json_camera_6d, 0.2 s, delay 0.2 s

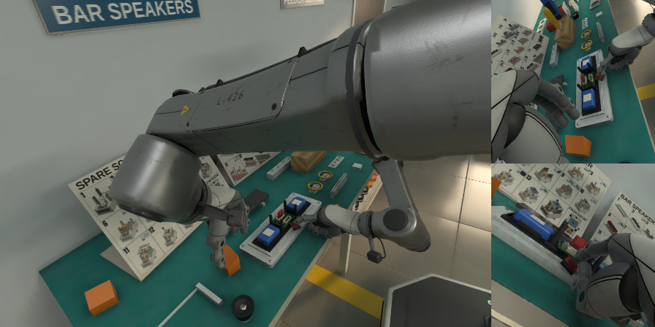R 204 208 744, -27 64 72, -71 -63 30, 0, tips 27 85 102, 31 120 131, 6 44 70, -10 41 63. L -25 143 463, 11 86 49, -30 50 -81, 66, tips 12 -10 134, 26 -92 135, 7 -92 135, -11 -44 71. Base. Camera 565, -11 -87 -49
{"right": {"position": [0.204, 0.208, 0.744], "rotation": [-0.648, 0.433, -0.627, -0.714, -0.633, 0.301], "gripper": 0.000, "thumb": [0.027, 0.085, 0.102], "index": [0.031, 0.120, 0.131], "middle": [0.006, 0.044, 0.070], "ring": [-0.010, 0.041, 0.063]}, "left": {"position": [-0.025, 0.143, 0.463], "rotation": [0.947, 0.056, -0.317, -0.302, 0.499, -0.812], "gripper": 0.066, "thumb": [0.012, -0.010, 0.134], "index": [0.026, -0.092, 0.135], "middle": [0.007, -0.092, 0.135], "ring": [-0.011, -0.044, 0.071]}, "base": [0.000, 0.000, 0.000]}

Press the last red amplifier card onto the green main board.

{"right": {"position": [0.206, 0.209, 0.745], "rotation": [-0.626, 0.441, -0.644, -0.732, -0.618, 0.288], "gripper": 0.000, "thumb": [0.027, 0.086, 0.102], "index": [0.030, 0.115, 0.133], "middle": [0.006, 0.044, 0.069], "ring": [-0.010, 0.041, 0.063]}, "left": {"position": [-0.025, 0.143, 0.463], "rotation": [0.947, 0.056, -0.317, -0.302, 0.499, -0.812], "gripper": 0.066, "thumb": [0.012, -0.010, 0.134], "index": [0.026, -0.092, 0.135], "middle": [0.007, -0.092, 0.135], "ring": [-0.011, -0.044, 0.071]}, "base": [0.000, 0.000, 0.000]}
